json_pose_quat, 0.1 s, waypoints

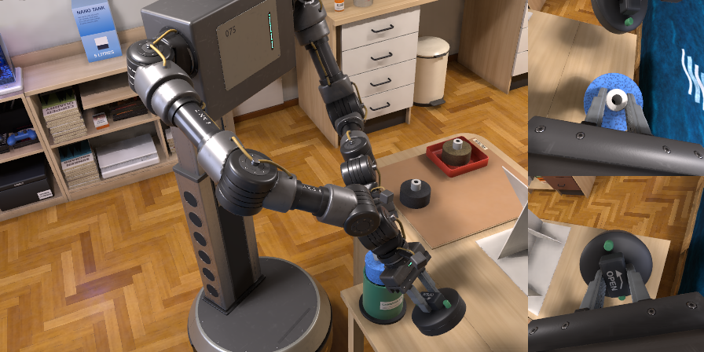R 729 -157 955, 61 10 -79, -2 -99 -14, 32. L 565 -68 924, 59 -36 -72, -53 -85 0, 28. Base. Camera 1030 -922 1951, -55 56 -62, 76 64 -10
{"right": {"position": [0.729, -0.157, 0.955], "rotation": [0.063, -0.945, 0.031, -0.321], "gripper": 0.032}, "left": {"position": [0.565, -0.068, 0.924], "rotation": [0.101, 0.893, -0.254, 0.359], "gripper": 0.028}, "base": [0.000, 0.000, 0.000]}

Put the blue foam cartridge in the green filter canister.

{"right": {"position": [0.729, -0.156, 0.956], "rotation": [0.063, -0.945, 0.030, -0.319], "gripper": 0.020}, "left": {"position": [0.564, -0.067, 0.916], "rotation": [0.101, 0.894, -0.254, 0.356], "gripper": 0.015}}
